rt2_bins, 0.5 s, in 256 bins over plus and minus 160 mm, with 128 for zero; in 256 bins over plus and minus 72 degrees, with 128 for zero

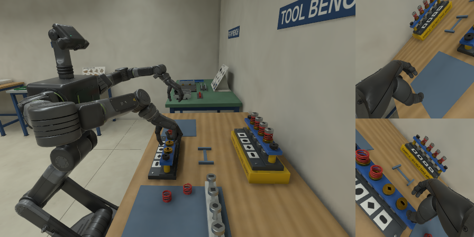R 477 -118 982, 1 2 -100, 95 30 1, 45, tips 15 17 124, 24 77 125, 6 77 125, -10 40 66, -21 39 59. L 456 417 1022, 0 0 -100, -96 29 -1, 50, tips 15 -14 124, 24 -80 125, 6 -80 125, -10 -40 66, -21 -39 60. Base. Camera 591 -853 1359, -9 93 -35, 100 8 -4

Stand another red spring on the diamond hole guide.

0 133 40 111 127 128 128 135 128 128 128 128 128 128 128 128 128 128 128 128 128 128 128 128 128 128 128 128 128 122 128 128 128 128 128 128 128 128 128 128 128 128 128 128 128 128 128 128
